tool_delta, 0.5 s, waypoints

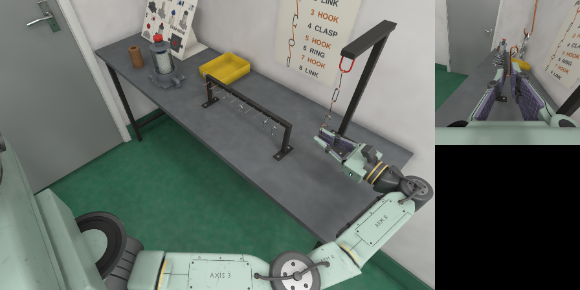R 271 565 510, -64 0 77, 74 -27 61, 12. Base. Camera 738, -4 75 66, 100 5 0

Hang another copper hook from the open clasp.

R492512500500500500497 B500500500
